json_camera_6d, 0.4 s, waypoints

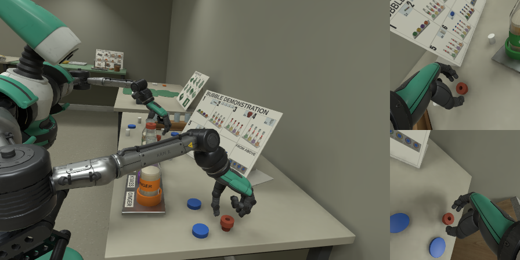R 87 205 638, -12 95 30, 96 4 26, 48, tips 15 15 125, 24 78 125, 6 78 125, -10 40 66, -21 39 60. L -175 3 1173, -12 95 30, -99 -15 7, 49, tips 15 -15 124, 24 -78 125, 6 -79 125, -10 -40 66, -21 -39 59. Base. Camera 1231, 12 -95 -30
{"right": {"position": [0.087, 0.205, 0.638], "rotation": [-0.237, -0.323, 0.916, 0.964, 0.042, 0.264], "gripper": 0.048, "thumb": [0.015, 0.015, 0.125], "index": [0.024, 0.078, 0.125], "middle": [0.006, 0.078, 0.125], "ring": [-0.010, 0.040, 0.066], "little": [-0.021, 0.039, 0.060]}, "left": {"position": [-0.175, 0.003, 1.173], "rotation": [-0.107, 0.287, -0.952, -0.987, -0.148, 0.066], "gripper": 0.049, "thumb": [0.015, -0.015, 0.124], "index": [0.024, -0.078, 0.125], "middle": [0.006, -0.079, 0.125], "ring": [-0.010, -0.040, 0.066], "little": [-0.021, -0.039, 0.059]}, "base": [0.000, 0.000, 0.000]}

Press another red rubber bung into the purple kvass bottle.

{"right": {"position": [0.084, 0.226, 0.647], "rotation": [-0.228, -0.321, 0.919, 0.966, 0.046, 0.255], "gripper": 0.039, "thumb": [0.015, 0.020, 0.125], "index": [0.024, 0.073, 0.125], "middle": [0.006, 0.074, 0.125], "ring": [-0.010, 0.040, 0.066], "little": [-0.021, 0.039, 0.059]}, "left": {"position": [-0.176, 0.003, 1.173], "rotation": [-0.107, 0.287, -0.952, -0.987, -0.148, 0.066], "gripper": 0.049, "thumb": [0.015, -0.015, 0.124], "index": [0.024, -0.079, 0.125], "middle": [0.006, -0.079, 0.125], "ring": [-0.010, -0.040, 0.065], "little": [-0.021, -0.039, 0.060]}, "base": [0.000, 0.000, 0.000]}
